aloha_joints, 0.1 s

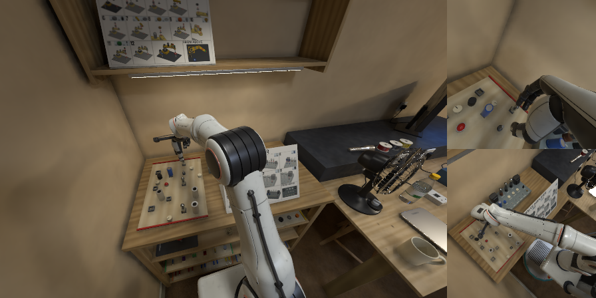R joints -15 25 87 -17 36 4, 751 200 980, 0 2 -100, 99 13 0, 43, tips 22 34 177, 34 98 178, 9 98 177, -14 57 94, -30 55 85. Torso joints 465. Base. Camera 26 134 1545, 77 -21 -61, -27 -96 0
[-0.270, 0.440, 1.515, -0.292, 0.631, 0.071, 0.31, 0.022, 0.034, 0.177, 0.034, 0.098, 0.178, 0.009, 0.098, 0.177, -0.014, 0.057, 0.094, -0.030, 0.055, 0.085, 0.465, 0.000, 0.000, 0.000]

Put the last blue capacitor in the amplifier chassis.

[-0.257, 0.452, 1.503, -0.110, 0.619, -0.188, 0.31, 0.022, 0.034, 0.176, 0.034, 0.099, 0.178, 0.009, 0.098, 0.177, -0.014, 0.057, 0.094, -0.030, 0.055, 0.085, 0.465, 0.000, 0.000, 0.000]
